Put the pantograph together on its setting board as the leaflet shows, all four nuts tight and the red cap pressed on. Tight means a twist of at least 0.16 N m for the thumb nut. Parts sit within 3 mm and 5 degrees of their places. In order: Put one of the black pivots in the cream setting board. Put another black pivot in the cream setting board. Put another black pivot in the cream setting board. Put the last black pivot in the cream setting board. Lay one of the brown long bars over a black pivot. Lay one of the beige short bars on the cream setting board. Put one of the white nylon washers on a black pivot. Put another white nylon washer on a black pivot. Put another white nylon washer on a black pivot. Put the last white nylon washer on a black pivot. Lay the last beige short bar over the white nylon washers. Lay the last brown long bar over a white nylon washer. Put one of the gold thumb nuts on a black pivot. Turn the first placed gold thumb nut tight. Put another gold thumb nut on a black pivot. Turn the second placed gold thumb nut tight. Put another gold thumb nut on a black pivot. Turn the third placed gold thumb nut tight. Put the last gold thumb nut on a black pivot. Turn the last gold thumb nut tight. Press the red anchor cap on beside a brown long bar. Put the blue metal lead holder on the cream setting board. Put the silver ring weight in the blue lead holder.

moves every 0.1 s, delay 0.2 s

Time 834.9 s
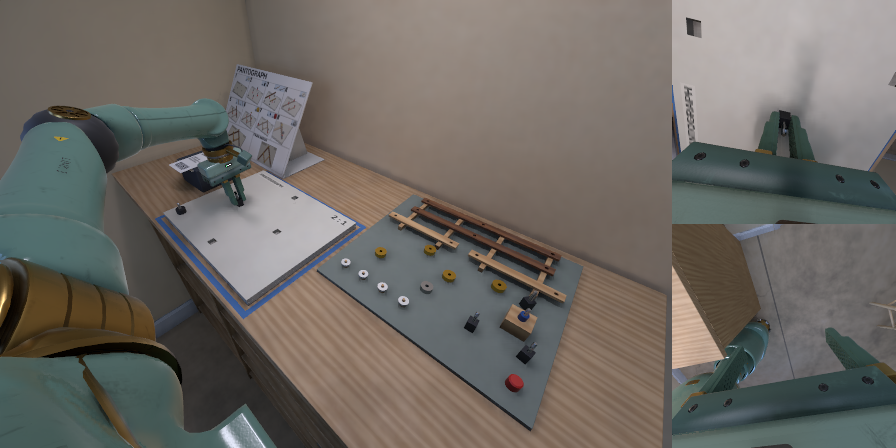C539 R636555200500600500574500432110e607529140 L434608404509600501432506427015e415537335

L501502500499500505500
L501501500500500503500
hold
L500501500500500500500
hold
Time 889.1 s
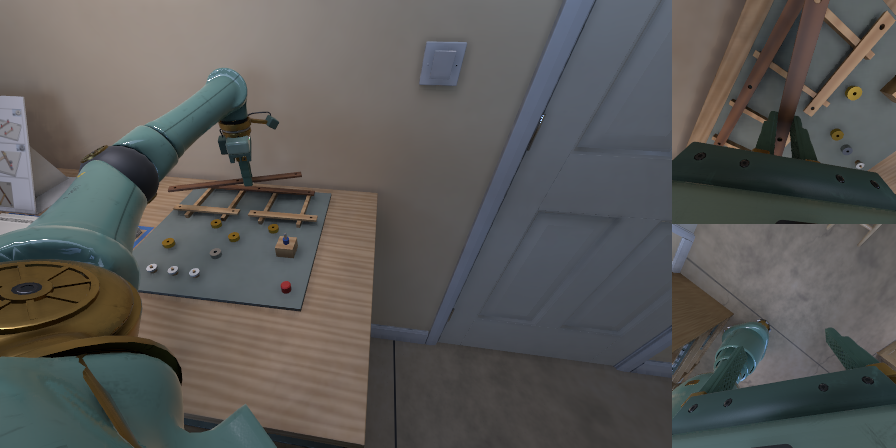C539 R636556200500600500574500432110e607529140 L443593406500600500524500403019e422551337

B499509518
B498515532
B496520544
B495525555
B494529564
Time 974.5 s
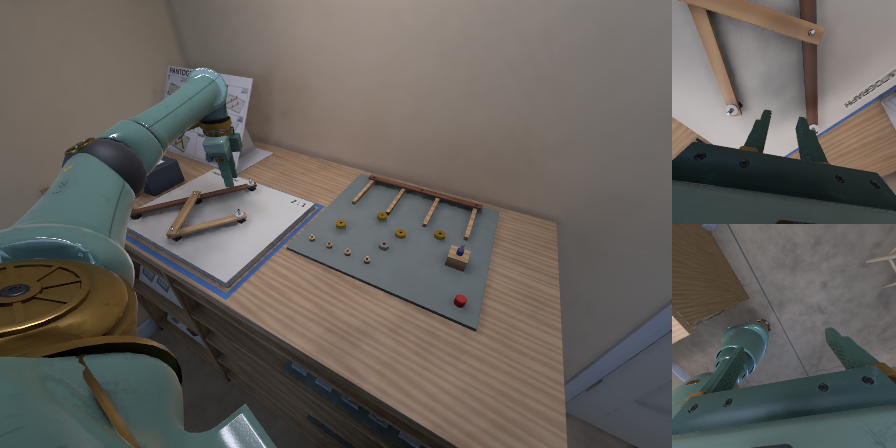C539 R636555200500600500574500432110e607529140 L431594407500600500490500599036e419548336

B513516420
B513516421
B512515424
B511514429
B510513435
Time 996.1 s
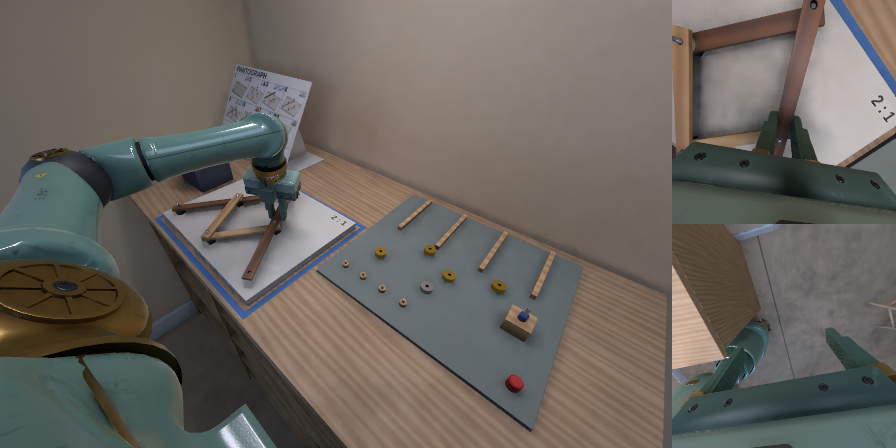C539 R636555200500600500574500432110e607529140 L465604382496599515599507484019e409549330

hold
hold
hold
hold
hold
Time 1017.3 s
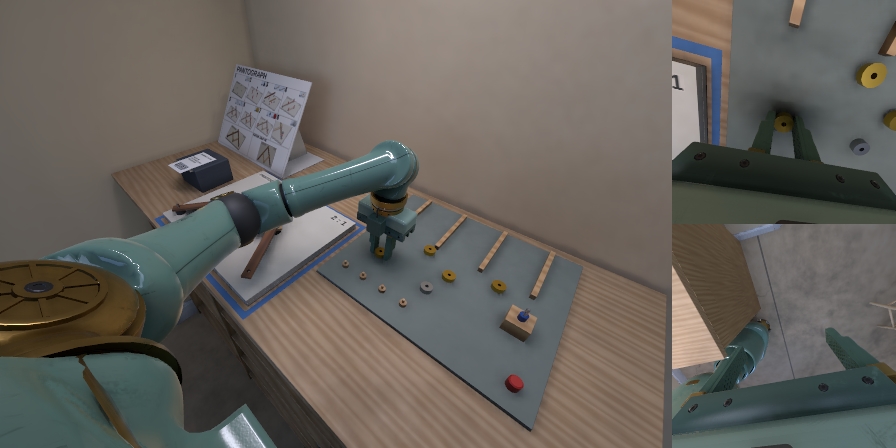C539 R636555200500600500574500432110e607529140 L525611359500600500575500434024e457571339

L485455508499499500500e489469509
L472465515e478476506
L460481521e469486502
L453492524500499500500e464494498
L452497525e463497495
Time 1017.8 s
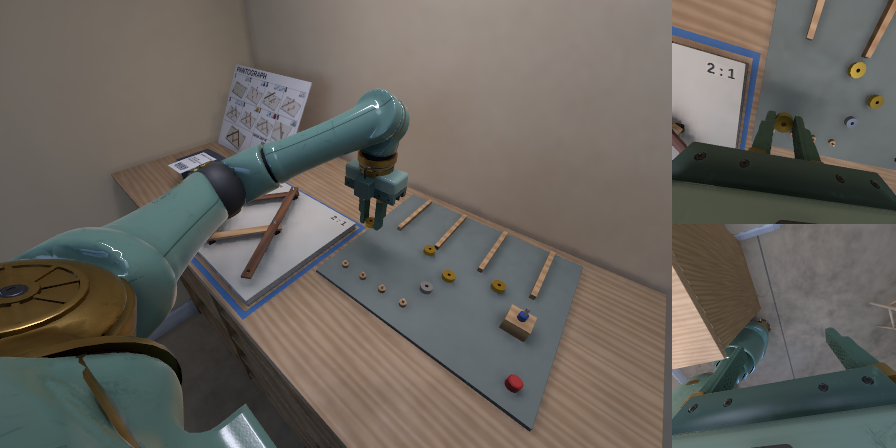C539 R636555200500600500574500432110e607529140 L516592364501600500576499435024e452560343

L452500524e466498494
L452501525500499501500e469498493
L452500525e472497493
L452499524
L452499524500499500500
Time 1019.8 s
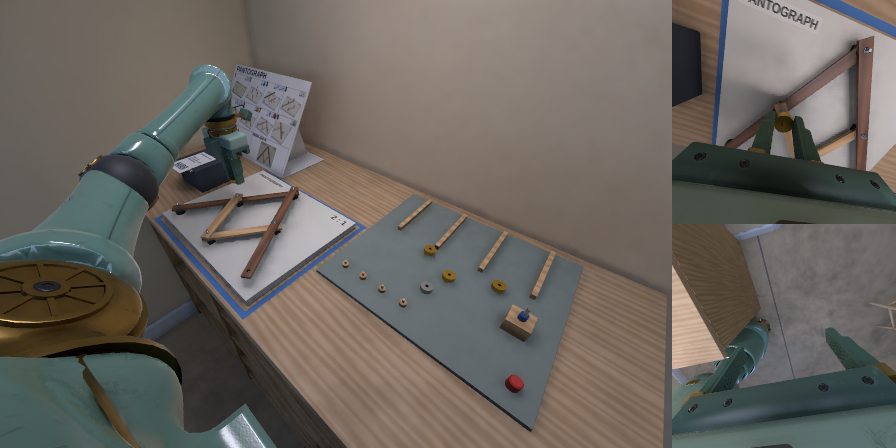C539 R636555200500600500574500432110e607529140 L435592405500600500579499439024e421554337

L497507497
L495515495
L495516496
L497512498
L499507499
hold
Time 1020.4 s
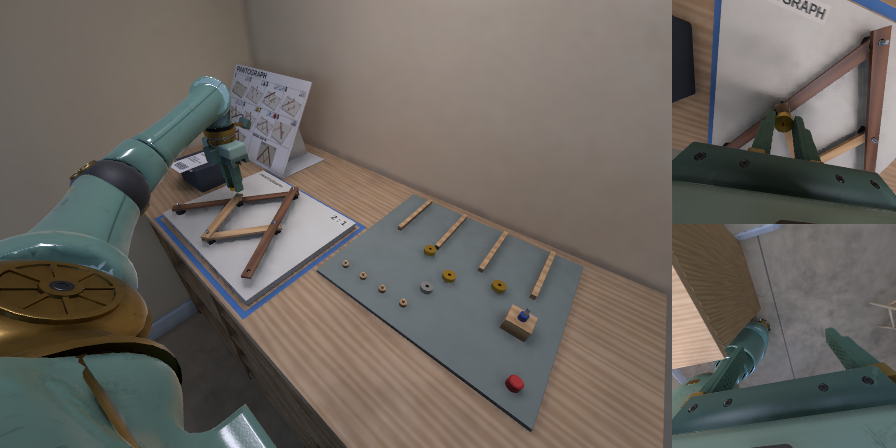C539 R636555200500600500574500432110e607529140 L434598404500600500579499439024e418555335

hold
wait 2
L501500500
L501502500
L501503499
L500504499
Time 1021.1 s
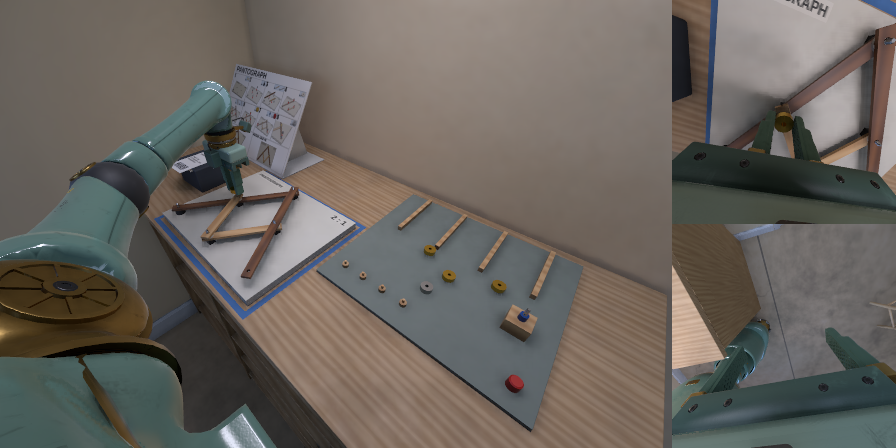C539 R636555200500600500574500432110e607529140 L434599404500600500579499439024e418556335

L500504500
L500503500
hold
L500499500
hold
hold
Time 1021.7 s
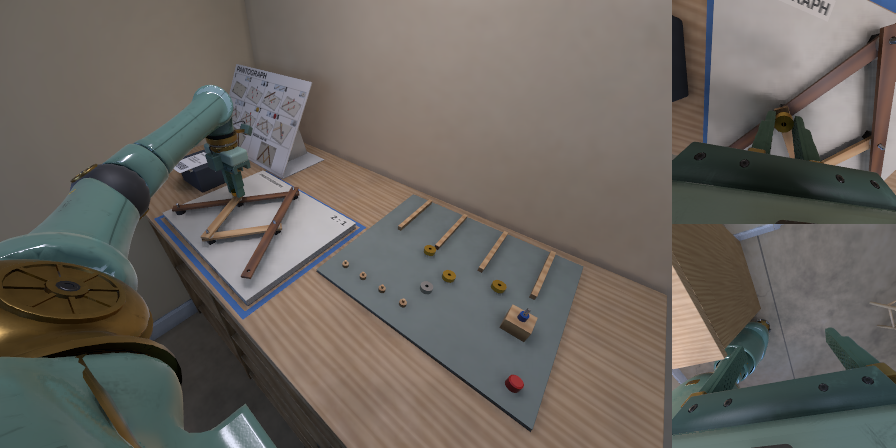C539 R636555200500600500574500432110e607529140 L434601404500600500579500439024e418556334

hold
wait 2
L499499499500521500500
L499499499500542500500
L499500499500550500500
L499500499500550500500
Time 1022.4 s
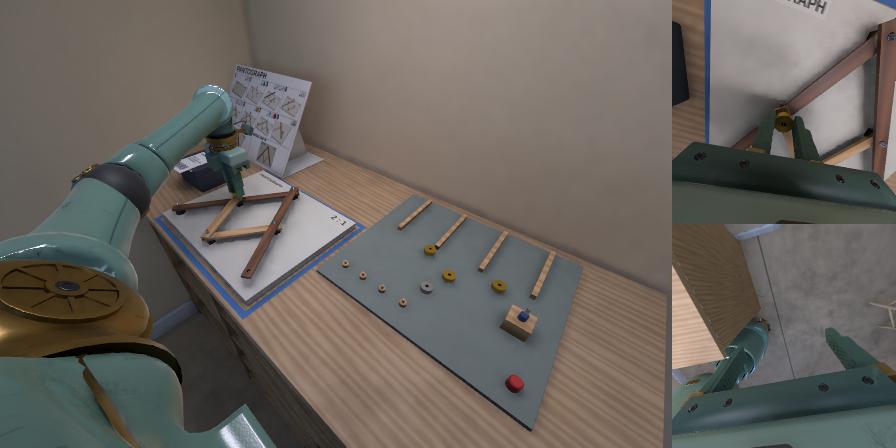C539 R636555200500600500574500432110e607529140 L434601404500600500571500430024e418556334

L499500500500550500500
L499500500500550501500
L498499500501551501500
L498500500501551500500
L498500500500550500500
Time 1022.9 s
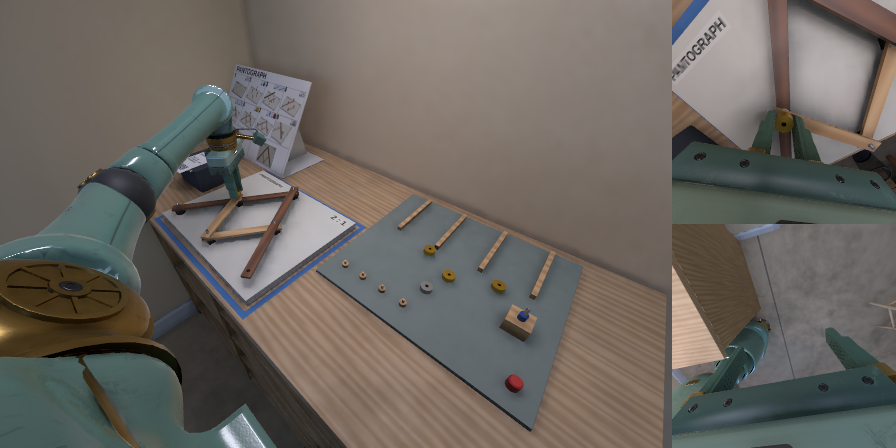C539 R636555200500600500574500432110e607529140 L434601404500600499486499401024e419558335

L499500500500550500500
L499500500500551500500
L499500500501551500500
L499500499501551501500
L499500499500550501500
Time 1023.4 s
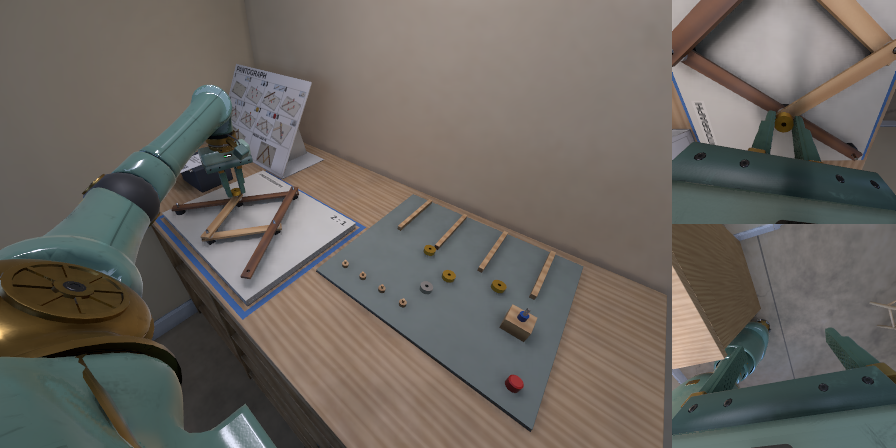C539 R636555200500600500574500432110e607529140 L433601404500600499412500452024e420560335

L499500500500551501500
L499500500500551500500e506507501
L499500499500551500500
L499500499500547501500
L499500499500529501500
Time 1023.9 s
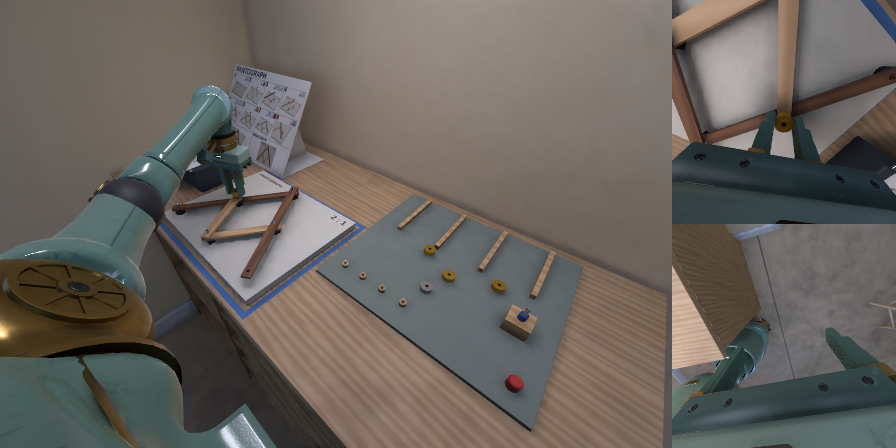C539 R636555200500600500574500432110e607529140 L434601404500600500410500543024e421563335

L499500500500511500500
hold
hold
L499500500500478501514
L499500500500456501510
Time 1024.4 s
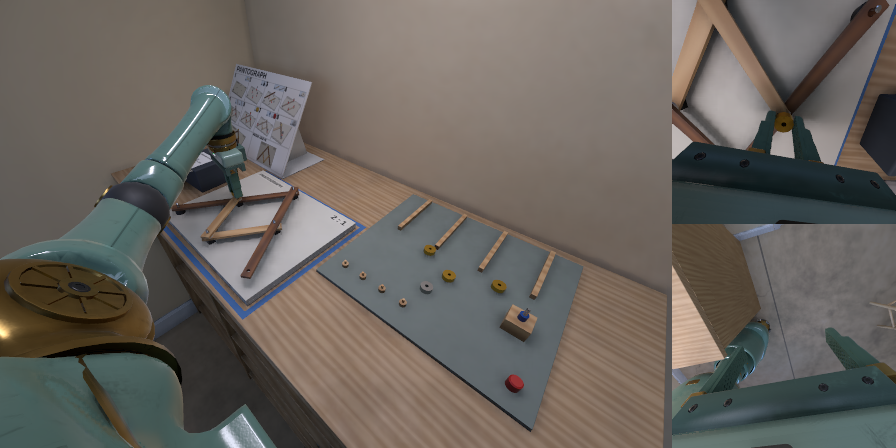C539 R636555200500600500574500432110e607529140 L434601404501600500438500579024e422564335

L499500500500447500500
L500499500500447500500
L500499499500447500500
L500499500500447500500
L500500500500447500500
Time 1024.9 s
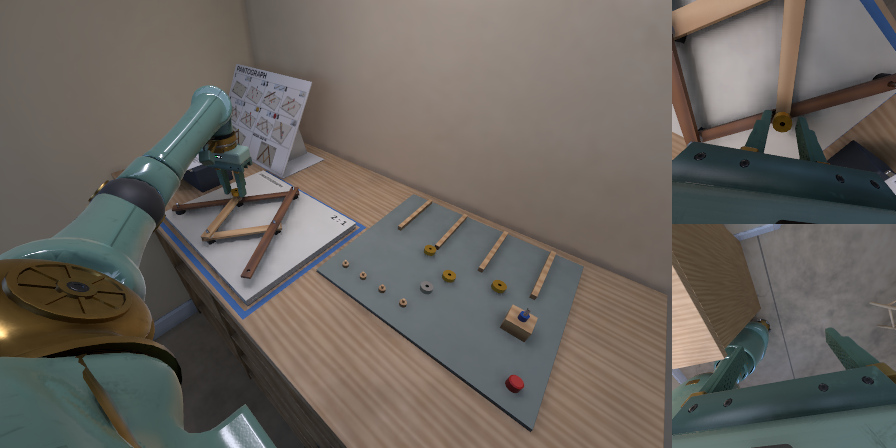C539 R636555200500600500574500432110e607529140 L433601404500600500402500519034e421562335

L500499500500446500500
L500499499500446500500
L500499499500447500500
L500500500500447500500
L500499500500447500500
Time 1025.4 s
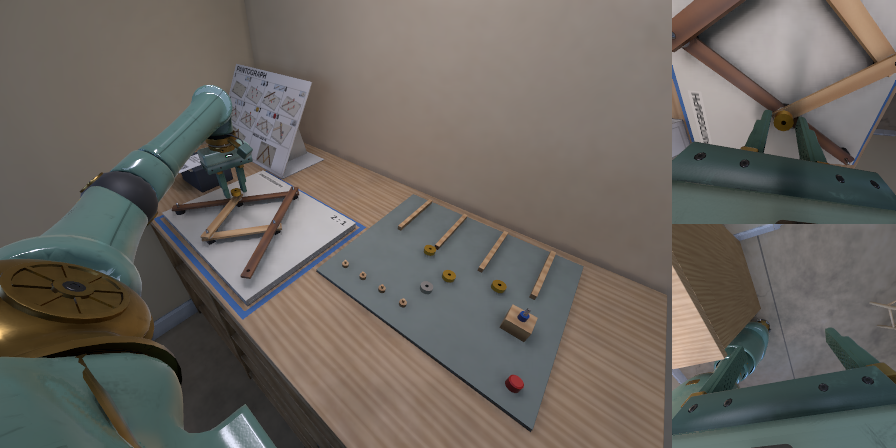C539 R636555200500600500574500432110e607529140 L433601404500600500430500428034e419559334

L500499500500447500500
L500500499500447500500
L500500499500447500500
L499499500500447500500
L500499500500447500500
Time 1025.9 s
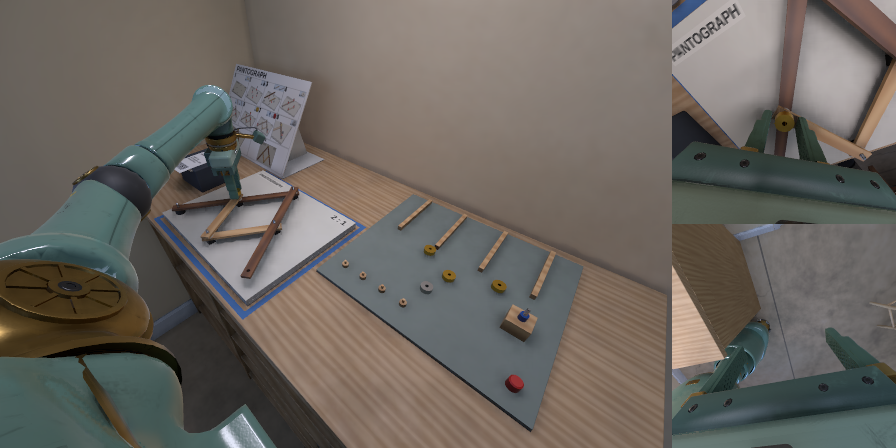C539 R636555200500600500574500432110e607529140 L433601404500600500521500402034e418557334

L500500499500447500500
L500500500500447499500
L499499500500447499500
L499499500500447500500
L500500500500447500500
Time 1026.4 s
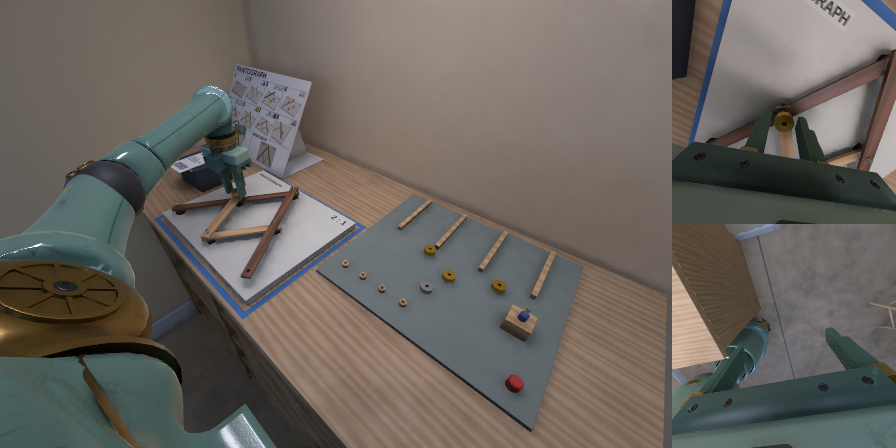C539 R636555200500600500574500432110e607529140 L433601404500600500593500464034e417555334

L500500500500447500500
L500500499500447500500
L500499499500447500500
L500499500500446500500
L499499500500446500500
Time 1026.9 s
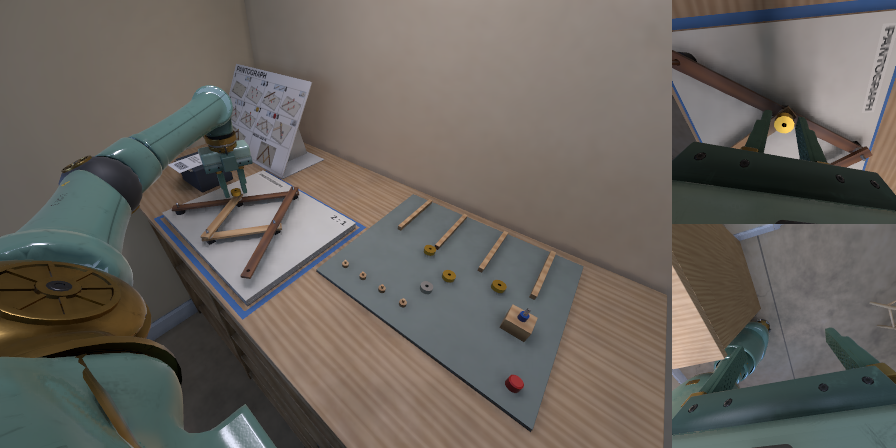C539 R636555200500600500574500432110e607529140 L433601404500600500582500558034e416553334

L499500500500447500500
L499499500501447500500
L500499500501451500500
L500499499500469500500
hold
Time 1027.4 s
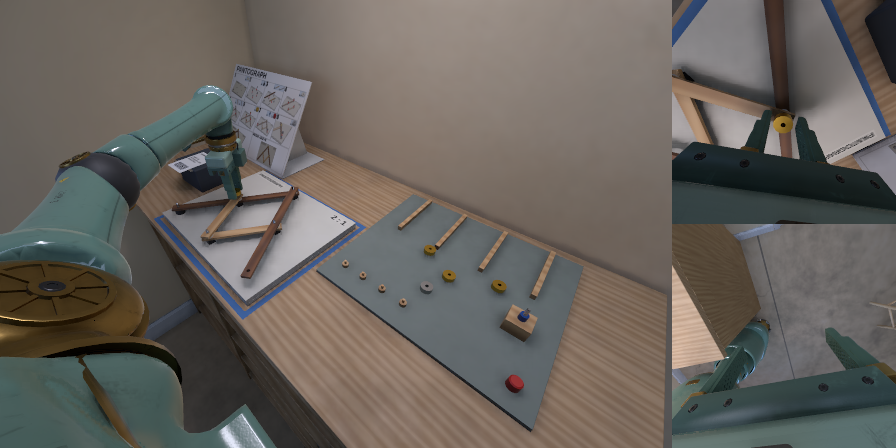C539 R636555200500600500574500432110e607529140 L433601404500600500496500600034e416552334

L500500500500498500500
hold
hold
L500499499500523500485
L500499499500545500500
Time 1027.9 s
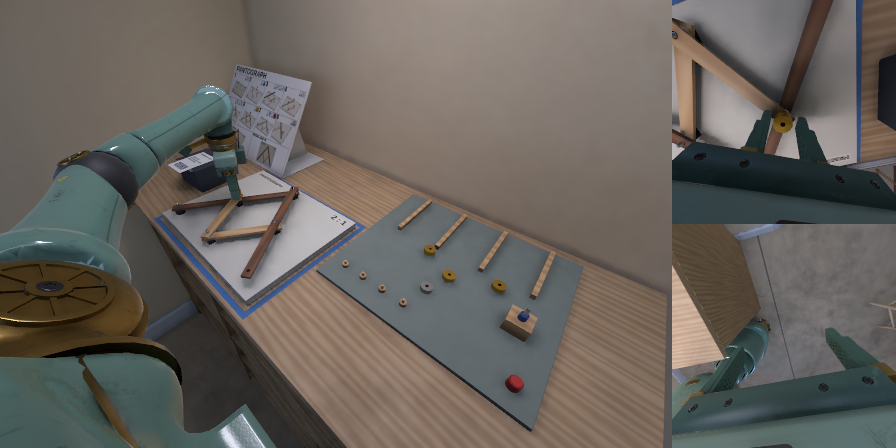C539 R636555200500600500574500432110e607529140 L433601404500600500468500595034e416551334

L500500500500553500500
L500500500500553500500
L500500499500554500500
L500500499499554500494
L499500499499554500500
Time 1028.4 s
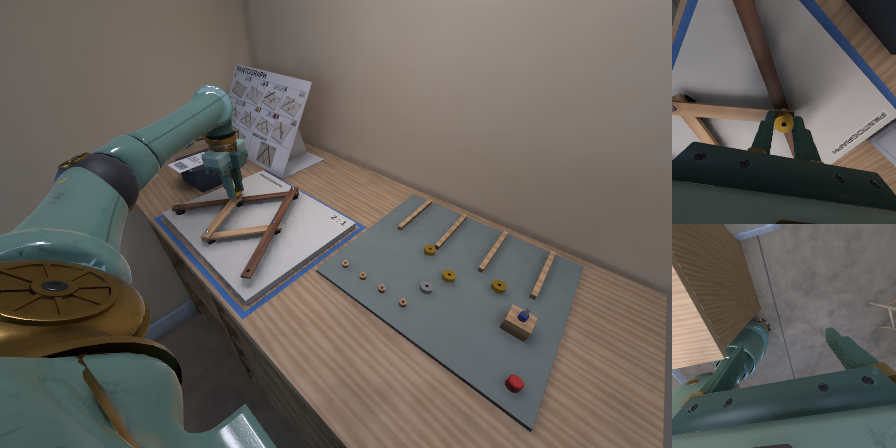C539 R636555200500600500574500432110e607529140 L433601404500600501539499592025e416552334

L499500500500553500500
L499500499500553500500
L499500499500554501500
L499500499500554501500e504507501
L499500500500553501500
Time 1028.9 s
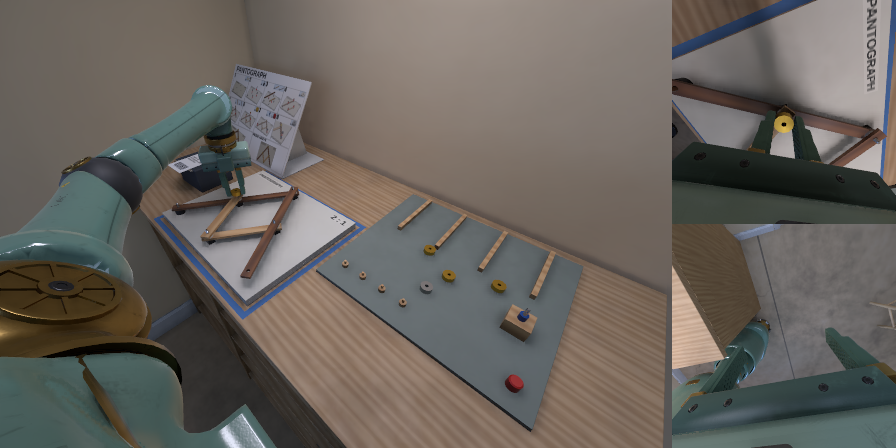C539 R636555200500600500574500432110e607529140 L433601404501600500598499518025e416554334

L499500500500553501500
L499500500500554501500
L499500500500554501500
L498500500500553500500
L499500500501554500500
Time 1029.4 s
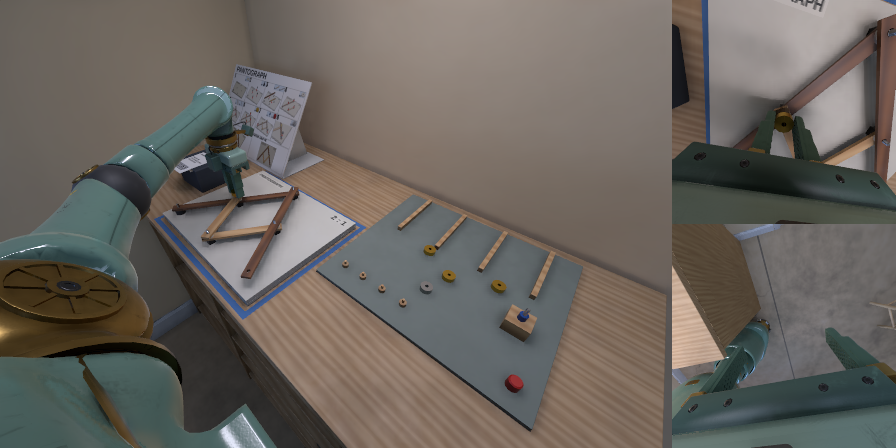C539 R636555200500600500574500432110e607529140 L434601404500600499568499427025e418557335

L499500500501554500500
L499500500501554500500
L499500500500554501500
L499500500500553501500
L499500500500553500500
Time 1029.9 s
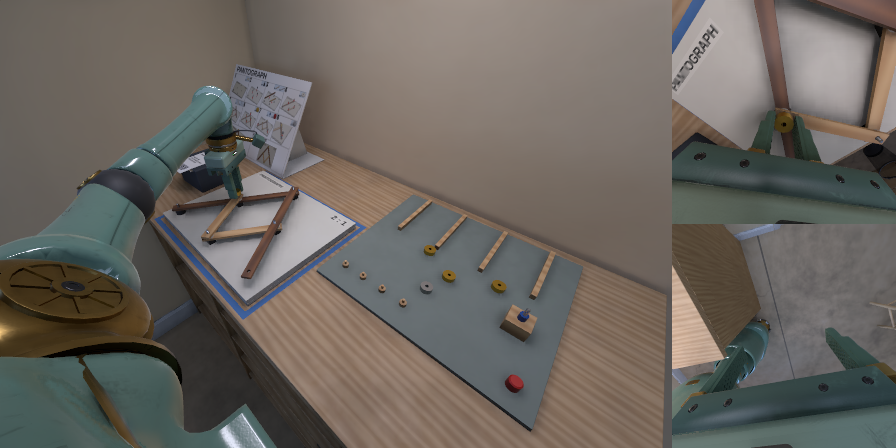C539 R636555200500600500574500432110e607529140 L433601404501600500476500403025e419559334

L499500500500554500500
L499500500501554500500
L499501500501553500500
L499501500500553501500
L499501500500554501500
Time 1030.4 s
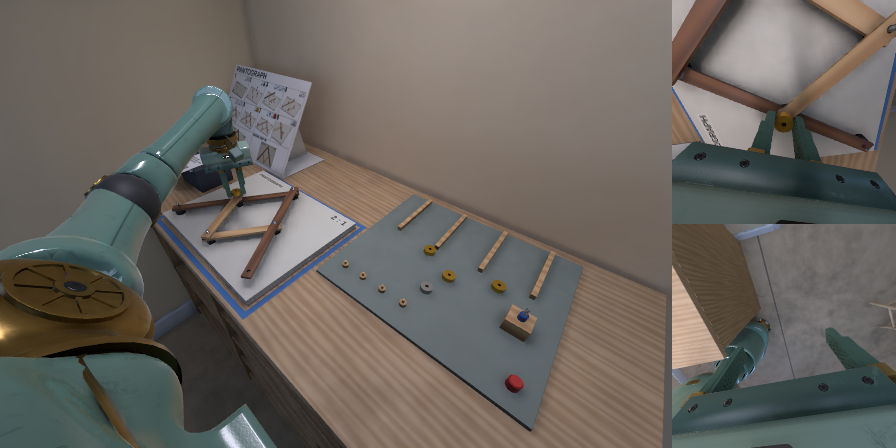C539 R636555200500600500574500432110e607529140 L433601404500600500405500468025e420561335

L499500500500554501500e505507501
L499500500500554500500
L499500500500550500500
L499500500500531501500
L499500500501512501500
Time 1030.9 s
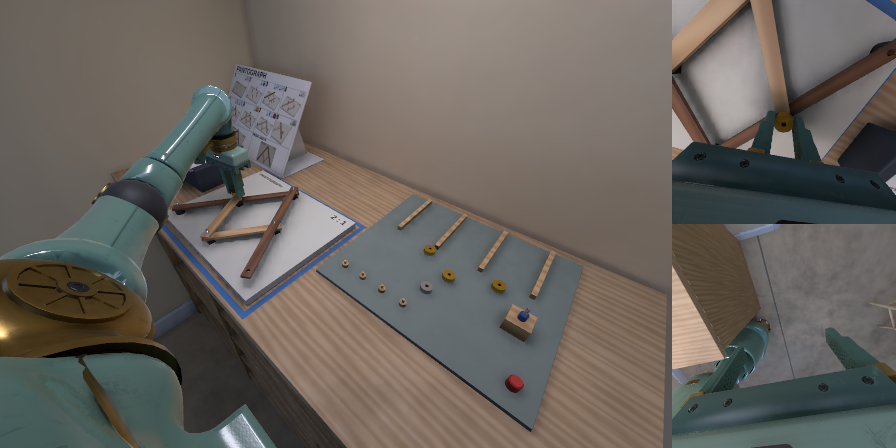C539 R636555200500600500574500432110e607529140 L434601404500600500421500562025e422563335

hold
hold
L499500500500477500515
L499500500500455500509
L500500500500446500500
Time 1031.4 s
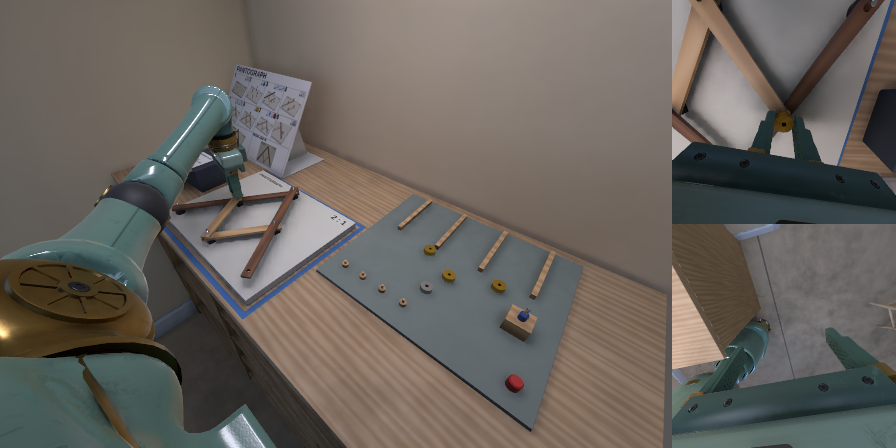C539 R636555200500600500574500432110e607529140 L434601404500600500442500581025e422564335

L501500500500446500500
L500500500500446500500
L500499500500446500500
L500499500500447500500
L500500500500447500500
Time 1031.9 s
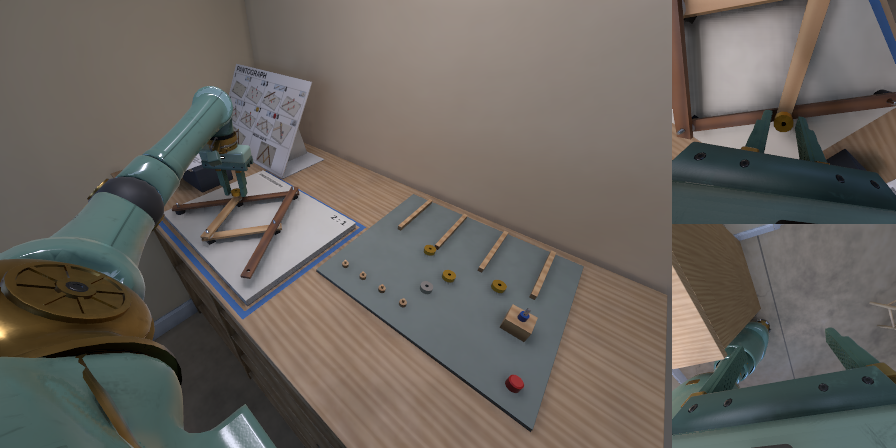C539 R636555200500600500574500432110e607529140 L433601404500600500400500503034e421561335

L500500500500446500500
L500499500500446500500
L500499499500446500500e499499499
L500499499500446500500
L500500499500447500500
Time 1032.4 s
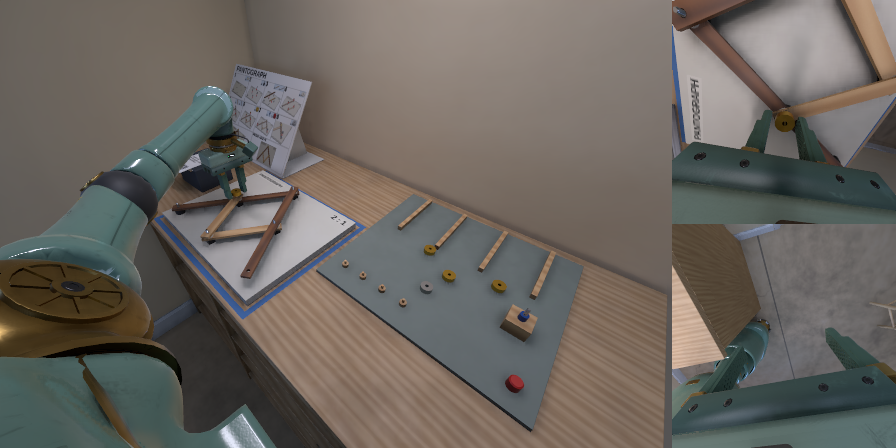C539 R636555200500600500574500432110e607529140 L433601404500600500443500418034e419559335

L499499500500447500500
L499499500500446500500
L499500500500446500500
L500500499500446500500
L500499500500447500500
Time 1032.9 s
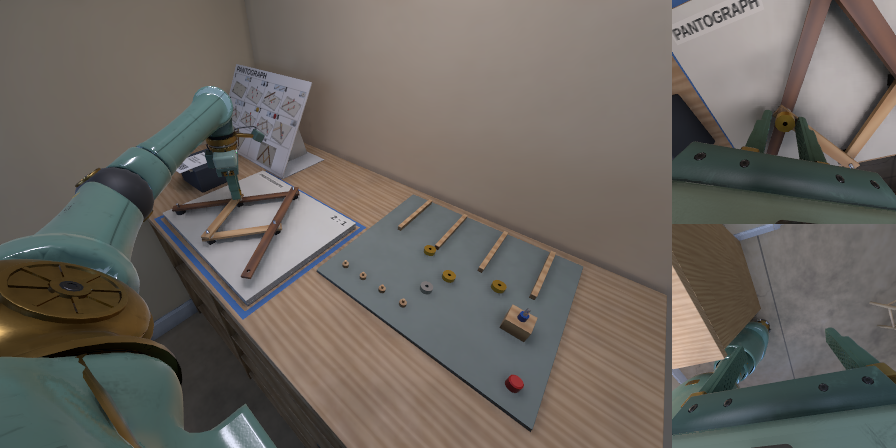C539 R636555200500600500574500432110e607529140 L433601404500600500538500408034e418557334

L500499500500446500500
L499500500500446500500
L500499499500447500500
L500499499500446500500
L500500499500446500500
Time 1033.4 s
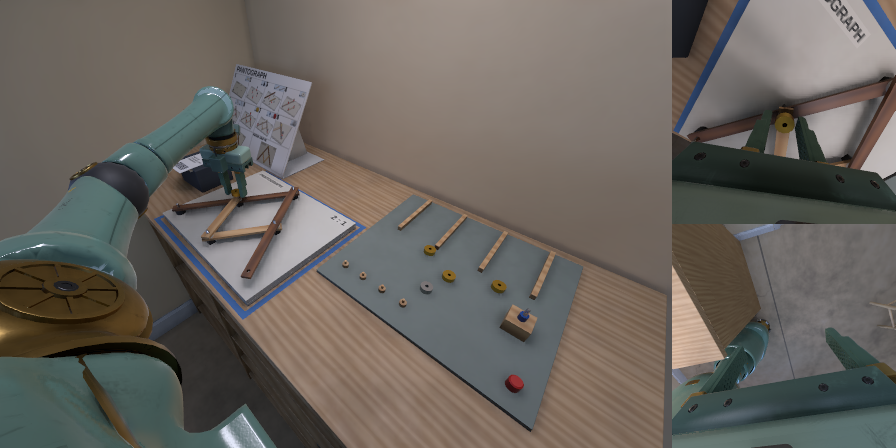C539 R636555200500600500574500432110e607529140 L433602404500600500598500482034e417555334

L499500500501446499500
L499499500501447500500
L500499500500447500500
L501499500500447500500
L500500500500446499500
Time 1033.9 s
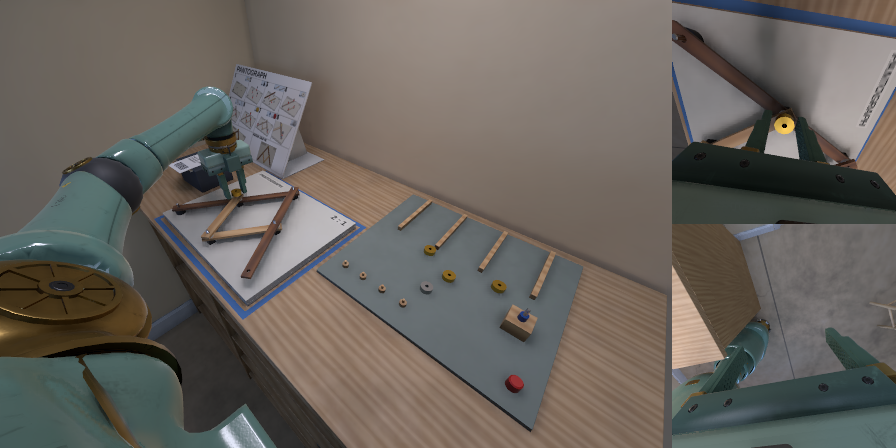C539 R636555200500600500574500432110e607529140 L433602404500600500568500573034e416554334

L499500499500446500500
L499500499500450500500
L500499500500468500500
hold
hold
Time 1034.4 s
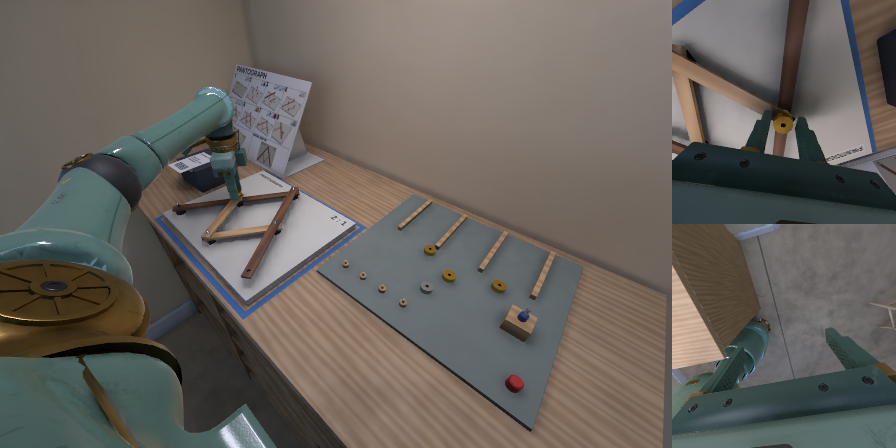C539 R636555200500600500574500432110e607529140 L434602404500600500478500598034e416552334

hold
L500500500501522500486
L500500500501544500500
L500500500500553500500
L499500500500554500500
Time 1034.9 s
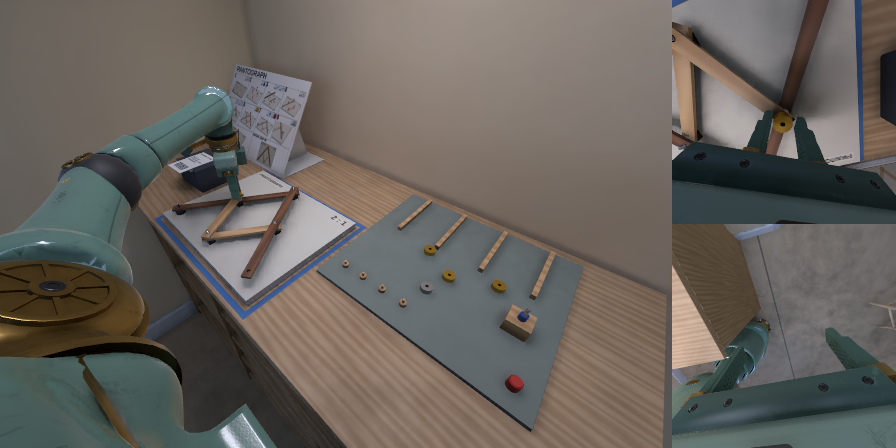C539 R636555200500600500574500432110e607529140 L434602404500600500480500598023e416552334

L499499500500554500495
L499499500500554500500
L500499500500554500500
L500500499500554501500
L500500499500553501500
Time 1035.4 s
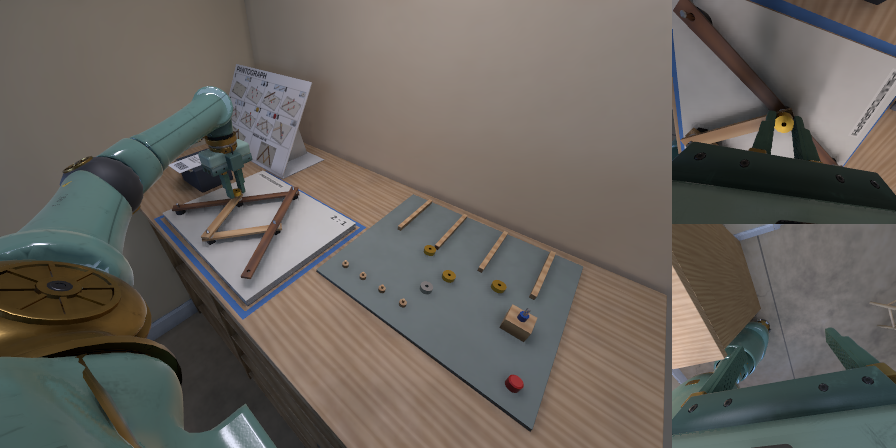C539 R636555200500600500574500432110e607529140 L434601404501600500571500571023e417554334

L499499499500553500500
L499499500500554500500
L499499500500554500500
L499499500500554501500
L499500500501554501500
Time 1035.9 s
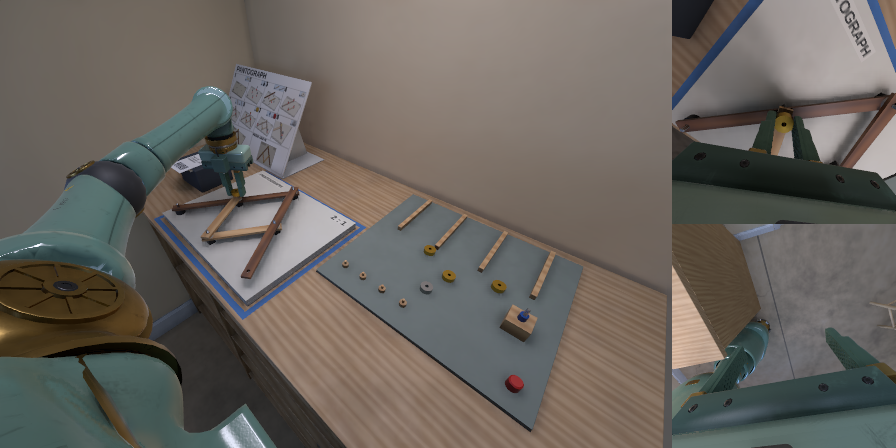C539 R636555200500600500574500432110e607529140 L434602404501600500598499479023e417555334

L499500499501553501500
L499499500500553501500
L498499500500554501500
L499499500501554500500
L499499500501554500500
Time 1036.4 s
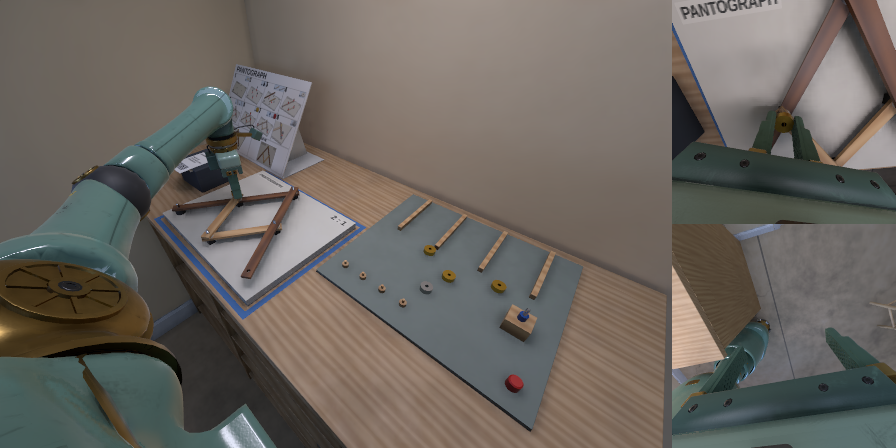C539 R636555200500600500574500432110e607529140 L434602404500600499536499407023e418557335

L499499500501554501500e504507501
L499499500501553501500
L499500500501554500500
L499500500500554500500
L499500500500554501500
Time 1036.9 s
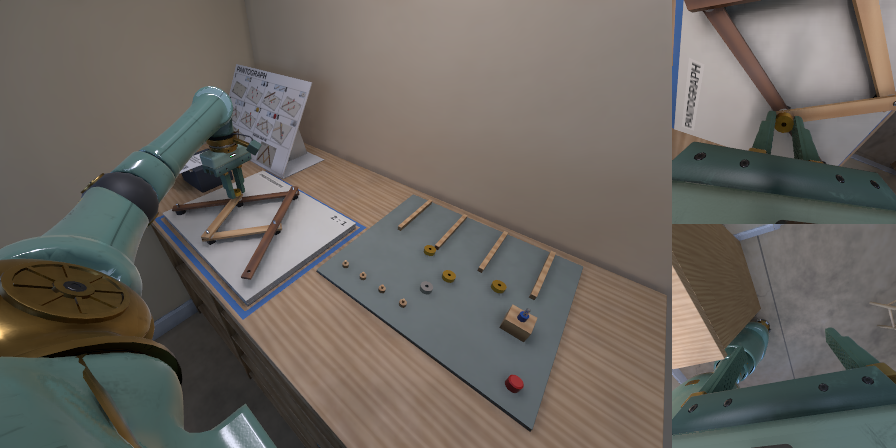C539 R636555200500600500574500432110e607529140 L433602404500600500441500419023e420560334

L499499500501554501500
L499499500501553500500
L499499500500554500500
L499499500500554500500
L500499500500553500500
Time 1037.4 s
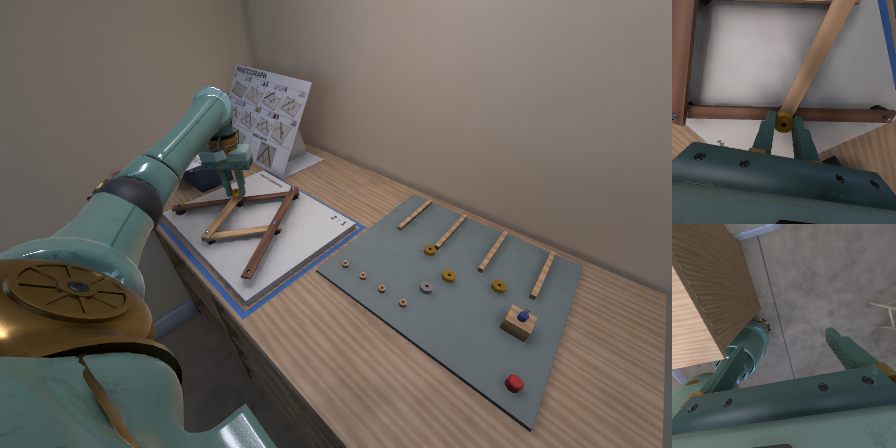C539 R636555200500600500574500432110e607529140 L434602404500600500400500506023e421562334

L500499500501550500500
L499499500501532501500
hold
hold
L499500500500500500500
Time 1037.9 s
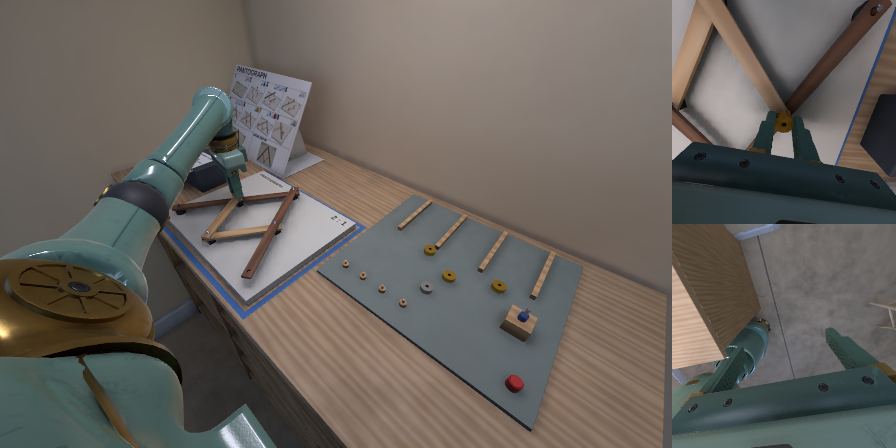C539 R636555200500600500574500432110e607529140 L434602404500600500440500580023e422564335

hold
hold
L499499500500477501514
L499499500500455501511
L500499500501447500500e498499500
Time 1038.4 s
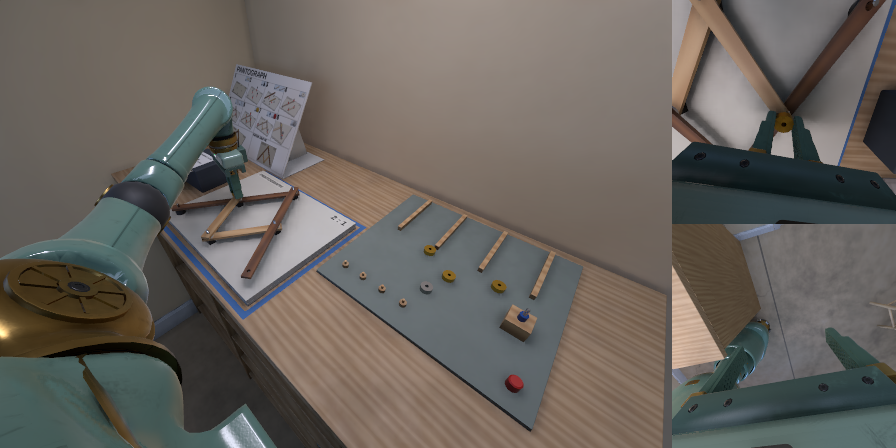C539 R636555200500600500574500432110e607529140 L434602404500600500441500581023e422564335

L500500500501447500500
L500500500500446500500
L500500500500446500500
L500499500500446500500
L500499500500446500500
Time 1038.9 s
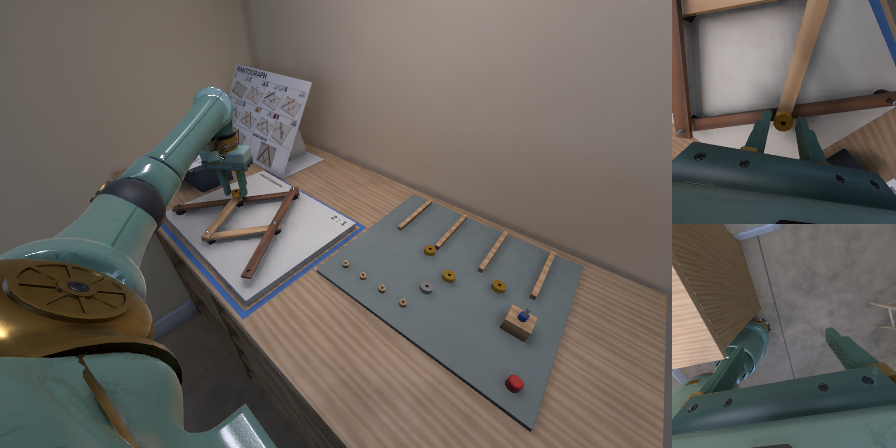C539 R636555200500600500574500432110e607529140 L433602404500600500400500503034e421562335

L500499500500446500500
L500500499500447500500
L500499499500447500500
L499499499500446500500
L500499500500446500500
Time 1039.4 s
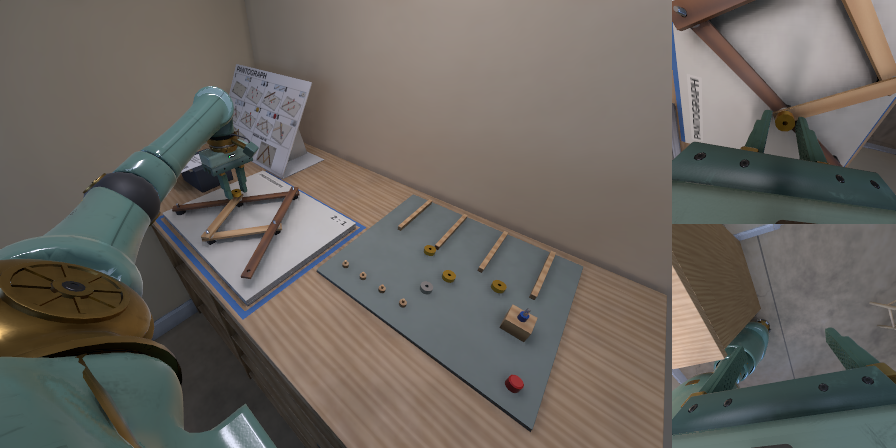C539 R636555200500600500574500432110e607529140 L433602404500600500444500417034e420560335

L500500500500446500500
L500500500500446500500
L499499499500447500500
L499499499500447500500
L500500500500446500500
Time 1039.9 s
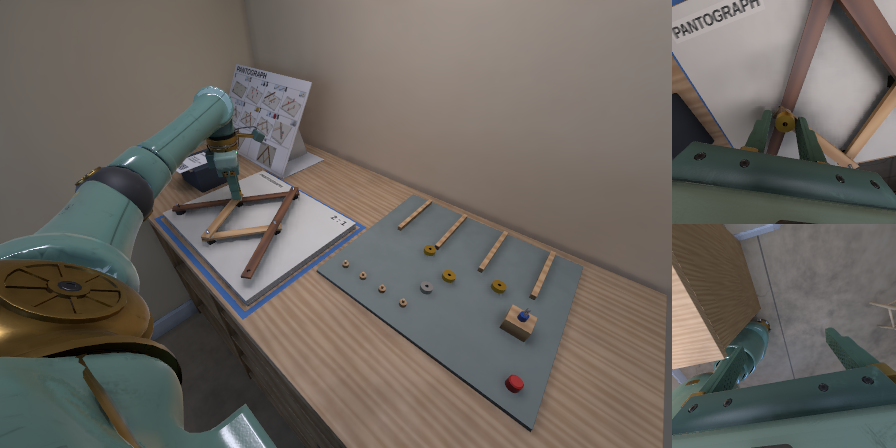C539 R636555200500600500574500432110e607529140 L433602404500600500539500408034e419557335

L500500500500446500500
L500499500501446500500
L500499500501446500500
L500499500500447499500
L500499500500447499500
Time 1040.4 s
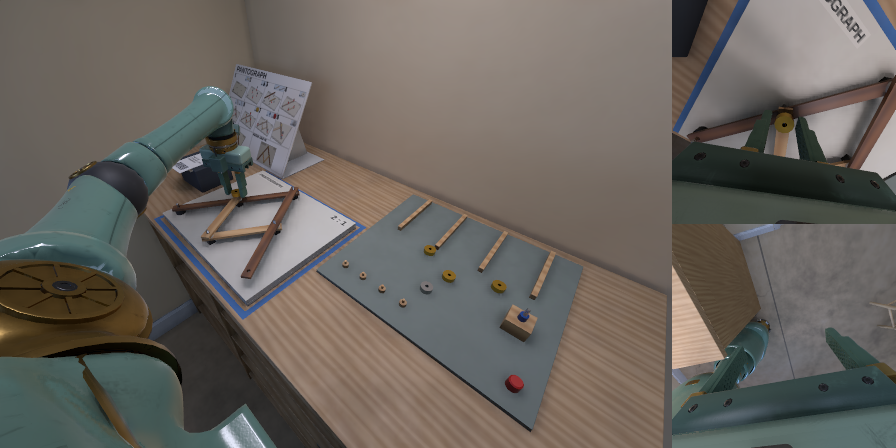C539 R636555200500600500574500432110e607529140 L433602404500600500599500483034e417555334

L499500500500446500500
L499500499500446500500
L500499499500446500500
L500499500500446500500
L500500500500446500500
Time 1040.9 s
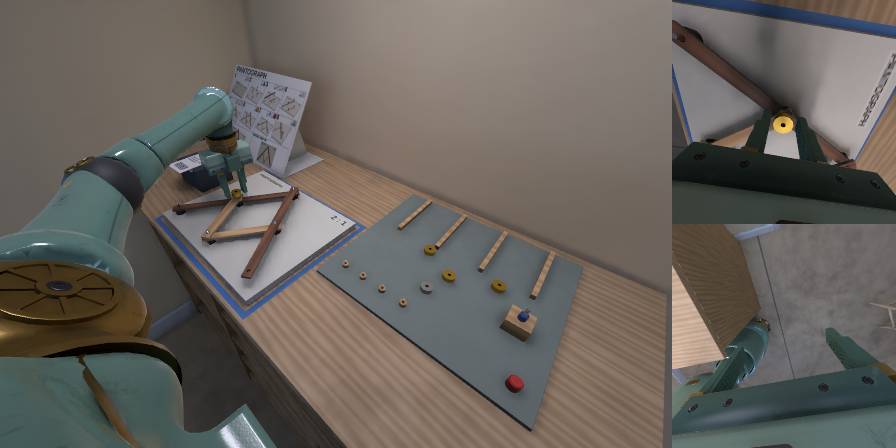C539 R636555200500600500574500432110e607529140 L433602404500600500568500573034e416553334

L499500500500447500500
L499499500501450500500
L500499500501468500500
L500500499500488500500
hold
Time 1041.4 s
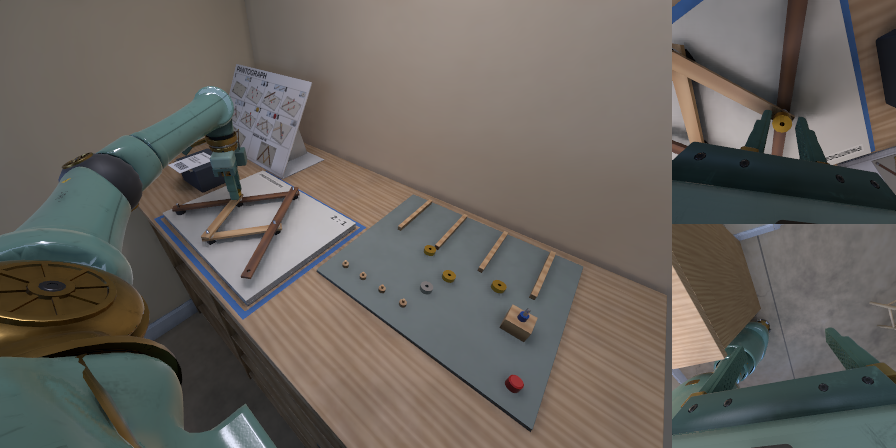C539 R636555200500600500574500432110e607529140 L433602405500600500477500597034e416552334

hold
L500499500500523500485
L500499500500545500500
L500500499500553500500
L499500500500554500500
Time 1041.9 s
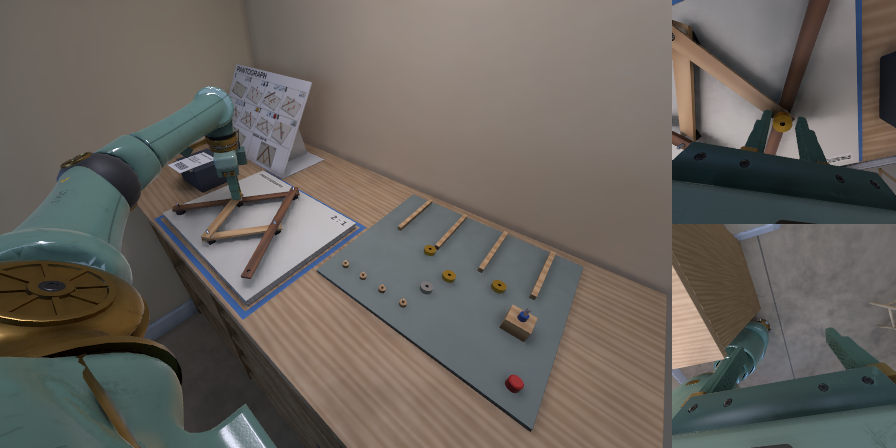C539 R636555200500600500574500432110e607529140 L434602404500600500479500598029e416552334

L499500500500554500500
L499500500500554500494
L499500500500554500500
L499500499500554500500
L499500499500554501500
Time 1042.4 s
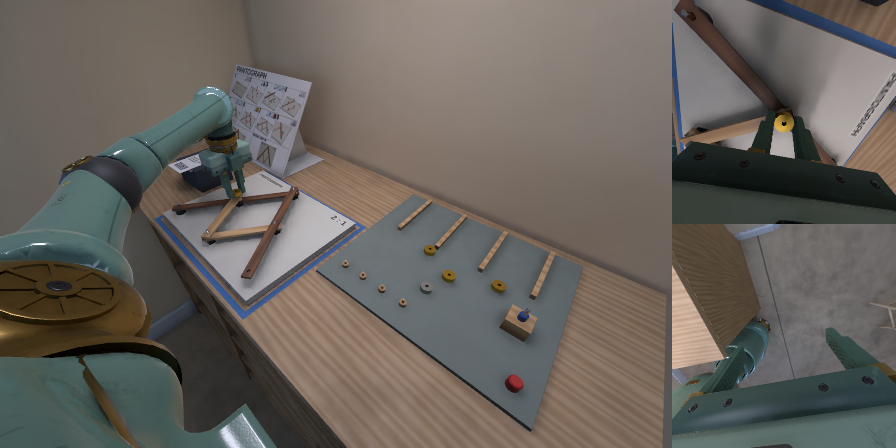C539 R636555200500600500574500432110e607529140 L434602404500600500570499571025e416553334

L499500500500554501500
L499500500499553501500
L499500500500553501500
L499500500500554501500
L499500500500554501500
